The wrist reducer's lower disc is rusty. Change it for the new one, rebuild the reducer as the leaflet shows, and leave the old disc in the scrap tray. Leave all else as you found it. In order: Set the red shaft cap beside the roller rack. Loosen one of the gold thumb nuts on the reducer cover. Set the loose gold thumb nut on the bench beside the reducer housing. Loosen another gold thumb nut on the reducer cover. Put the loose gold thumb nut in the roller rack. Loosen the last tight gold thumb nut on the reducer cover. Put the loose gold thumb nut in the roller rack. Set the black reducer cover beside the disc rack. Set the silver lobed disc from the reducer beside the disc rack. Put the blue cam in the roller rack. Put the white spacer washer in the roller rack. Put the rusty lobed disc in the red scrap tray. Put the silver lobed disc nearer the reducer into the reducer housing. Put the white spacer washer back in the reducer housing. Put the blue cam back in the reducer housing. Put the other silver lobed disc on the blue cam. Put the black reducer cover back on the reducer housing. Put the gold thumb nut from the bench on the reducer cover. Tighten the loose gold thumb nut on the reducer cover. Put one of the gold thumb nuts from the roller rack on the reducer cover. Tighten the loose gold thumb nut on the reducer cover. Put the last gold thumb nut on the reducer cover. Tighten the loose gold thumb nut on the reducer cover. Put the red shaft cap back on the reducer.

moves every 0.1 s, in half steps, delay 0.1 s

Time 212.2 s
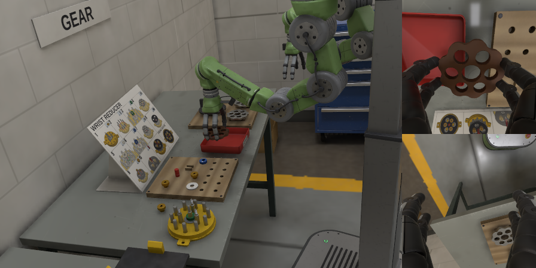C526 R590655700500600500444500417126t518426647i518574647m482574647r482426647e621620635 L494669598500600499467499405087t519552647i518449647m482449647r482552647e552634556

L532510587
L521528570502502499500
L511544542
L506530516
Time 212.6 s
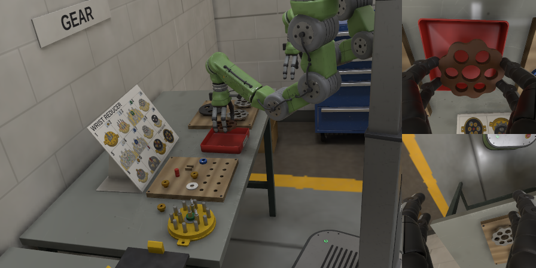C526 R590655700500600500444500417126t518426647i518574647m482574647r482426647e621620635 L500674615500600499466499406087t519552647i518449647m482449647r482552647e550638564

L502508501
hold
hold
hold
